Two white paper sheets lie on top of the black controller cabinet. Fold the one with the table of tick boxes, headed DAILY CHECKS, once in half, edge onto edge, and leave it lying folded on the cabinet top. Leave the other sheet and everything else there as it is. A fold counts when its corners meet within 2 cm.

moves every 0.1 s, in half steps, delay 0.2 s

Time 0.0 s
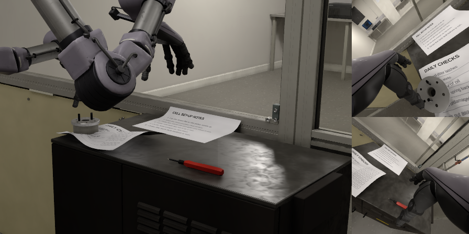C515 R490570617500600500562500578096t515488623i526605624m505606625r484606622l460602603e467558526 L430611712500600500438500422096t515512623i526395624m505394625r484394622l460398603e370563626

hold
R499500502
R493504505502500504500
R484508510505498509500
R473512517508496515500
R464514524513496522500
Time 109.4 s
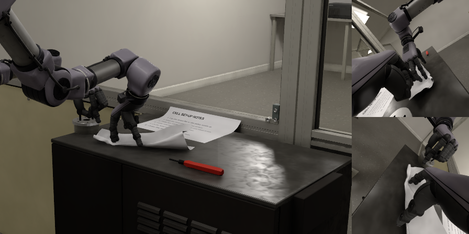C515 R464628663514599498431511572096t515488623i525596627m505606625r489540566l473538560e425572588 L442618682551582475427557536000t520457581i520456623m505457574r489460566l473462560e353575643

Ri501506499
Ri501505499
L498500499
Ri500504499
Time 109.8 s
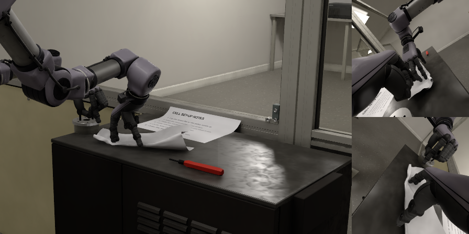C515 R464628662514599498431511572096t515488623i525601626m505606625r489540566l473538560e425572588 L442618682551582475427557536000t520457581i520456623m505457574r489460566l473462560e353575643

hold
hold
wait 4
R499504502495500503500
R497504503491500505500
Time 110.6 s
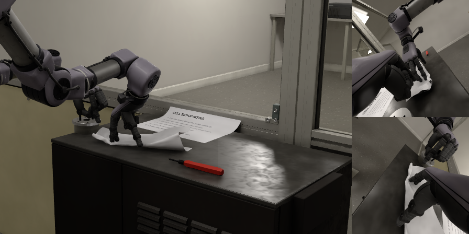C515 R464628662514599498431511572096t515488623i526604625m505606625r489540566l473538560e425572588 L442618682551582475427557536000t520457581i520456623m505457574r489460566l473462560e353575643

R496504499492506504500
R492504494497514500500m500501501
R492504491498518499500
R492504491498518499500i500501500m500500501
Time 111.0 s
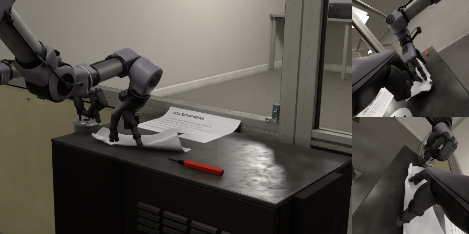C515 R464628662510599494433512573096t515488623i526604625m505606625r489540566l473538560e426571589 L442617682552582475427557536000t520457581i520456623m505457574r489460566l473462560e353575643

R492506491498518499500m500499500
R491506489498518499500i500501500
R491504489498518499500
R492504491497516500500m500498501
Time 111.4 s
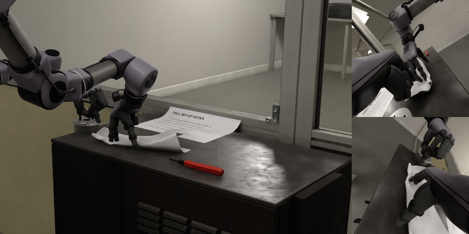C515 R462628661510599493443511582096t515488623i526604625m505608625r489540566l473538560e421575586 L442618682551582475427557536000t520457581i520456623m505457574r489460566l473462560e353575643

R495504493497510500500
hold
hold
hold
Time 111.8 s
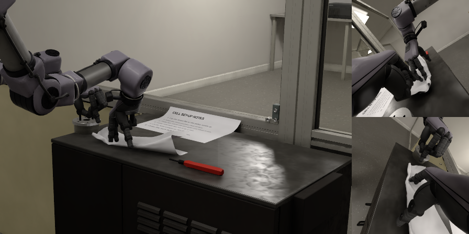C515 R461628660508599492451511587096t515488623i526604625m505608625r489540566l473538560e419576584 L442618682551582475427557536000t520457581i520456623m505457574r489460566l473462560e353575643

L498514480
L497528463
Ri500502499 L497536463
L497532479
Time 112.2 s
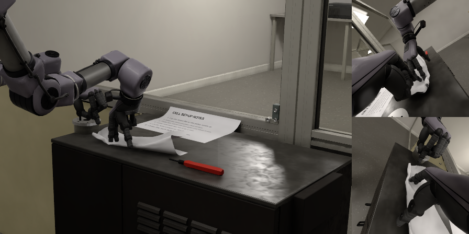C515 R461628660508599492451511587096t515488623i526604625m505608625r489540566l473538560e419576584 L441620678551582475427557536000t520457581i520456623m505457574r489460566l473462560e352577640

L495528488
L492528488
L492526488
L494522492i500499500
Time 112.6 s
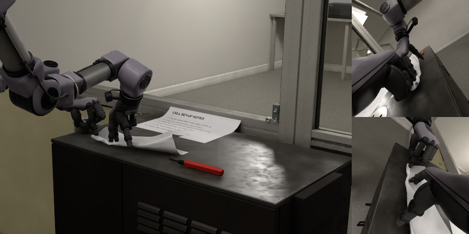C515 R461628660508599492451511587096t515488623i526602625m505607625r489540566l473538560e419576584 L440627674552582475427557536000t520457581i520456623m505457574r489460566l473462560e352579638

L495518496
L497514497
Li500498501
hold
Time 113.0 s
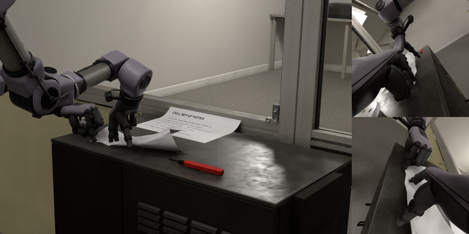C515 R461628660508599492451511587096t515488623i526602625m505607625r489540566l473538560e419576584 L439630673552582474427558536000t520457581i520456623m505457574r489460566l473462560e351579638

Li500496502
Li500495502
hold
hold
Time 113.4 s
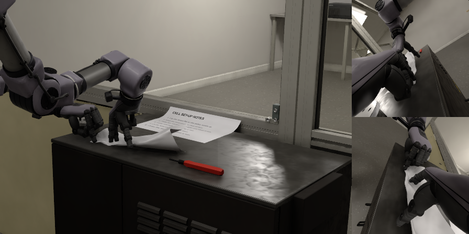C515 R461628660508599492451511587096t515488623i526602626m505607625r489540566l473538560e419576584 L439630673552582475427557536000t521456580i520453624m505457574r489460566l473462560e351579638

hold
hold
hold
R500496497500500500500 Li500499500
R500486497502498501500
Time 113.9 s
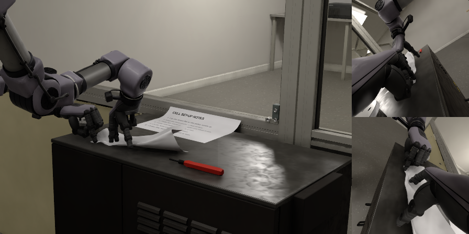C515 R461628660508599492451511587096t515488623i526602626m505607625r489540566l473538560e419576584 L439631673551582475427557536000t521456580i521451625m505457574r489460566l473462560e351579638

R504474498504492501500
R510468498506486502500 Li500501500
R507478498
R503492500502496501500 Li500503499
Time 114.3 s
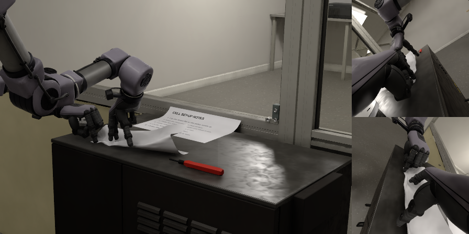C515 R461624659508600494448509585096t515488623i526602626m505606625r489540566l473538560e420576584 L439631673551582474427557536000t521456580i521450625m505457574r489460566l473462560e351579638

hold
R500500500 Li500503499
L500502500
Li500503499
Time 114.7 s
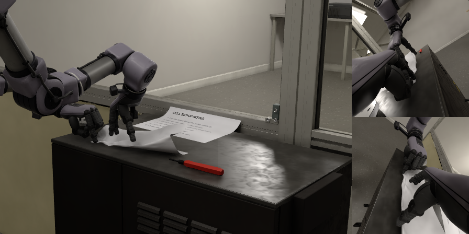C515 R462622659507600496445507583096t515488623i526602626m505606625r489540566l473538560e421576584 L439631673552582475427557536000t521456580i521452625m505457574r489460566l473462560e351579638

hold
hold
R521470494504492501500
R544444488509486502500
R568450481509484502500 Li500503499
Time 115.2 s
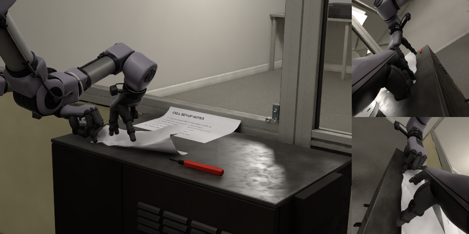C515 R462622659507600496444507583096t515488623i526602626m505606625r489540566l473538560e423576584 L439631673552582474427558536000t521456580i520452625m505457574r489460566l473462560e351579638

R575476476505486504500
R572498474506488508500
R560516475512492510500
R536534478515496513500
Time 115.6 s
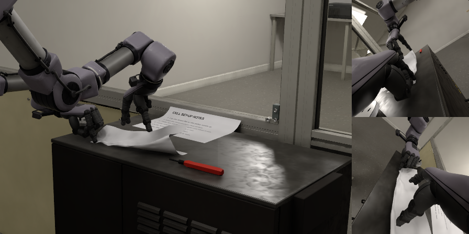C515 R476614655505600502435501576096t515488623i526602626m505606625r489540566l473538560e438572581 L439631673552582475427558536000t521456580i520453624m505457574r489460566l473462560e351579638

R520546483515498513500
R512546486514500512500
R507542488511500509500 Li500501500
R505538491508500506500
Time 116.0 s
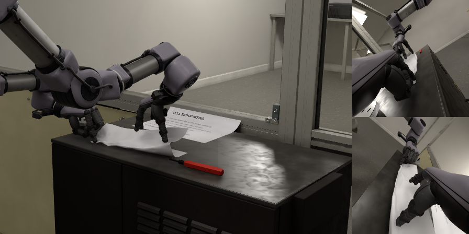C515 R483621651495599513433488574096t515488623i526602626m505606625r489540566l473538560e446571575 L439631673552582475427558536000t521456580i520454624m505457574r489460566l473462560e351579638

R504528495
R503514497502500501500
hold
Li500499500
